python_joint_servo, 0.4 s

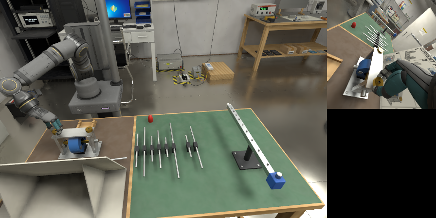R joints 147 -39 115 90 73 84 -109, 515 -1 134, 0 0 -100, 43 90 0, 20, tips 13 23 104, 18 56 105, 3 56 105. Torso joints 485. Base. Camera 1095 401 637, -80 5 -60, 9 100 -2
arm.servo_j([2.572, -0.684, 2.009, 1.575, 1.272, 1.472, -1.903])
arm.gripper.move(0.020)
arm.move_thumb(0.013, 0.023, 0.104)
arm.move_index(0.018, 0.056, 0.105)
arm.move_middle(0.003, 0.056, 0.105)
torso.move(0.485)
base.move(0.000, 0.000, 0.000)

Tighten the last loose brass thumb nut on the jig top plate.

arm.servo_j([2.019, -0.643, 1.622, 1.936, 1.304, 0.898, -1.174])
arm.gripper.move(0.005)
arm.move_thumb(0.015, 0.038, 0.099)
arm.move_index(0.018, 0.045, 0.102)
arm.move_middle(0.003, 0.051, 0.104)
